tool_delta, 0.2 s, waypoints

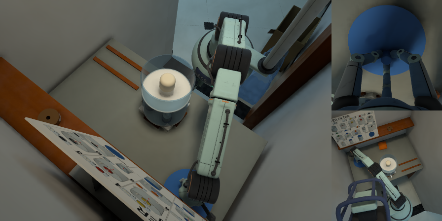R 134 882 70, 0 100 0, -100 0 -5, 20, tips 0 -18 146, 15 9 146, -16 9 146. Base. Camera 916, 5 91 42, 100 -6 0

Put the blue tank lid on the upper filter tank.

R498500483500500500485t500511495i486491492m514492493 B500500500
